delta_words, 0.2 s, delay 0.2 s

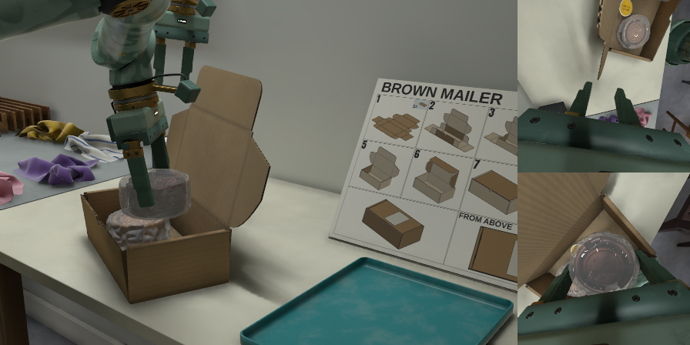R -152 276 867, 17 98 -1, -9 0 -100, 100. L -160 157 1140, -11 99 -11, -87 -15 -47, 39. Base. Camera 1196, 0 28 96, 100 0 0

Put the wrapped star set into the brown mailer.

R right 1 down 6 near 1 close 6 L right 0 B500500500
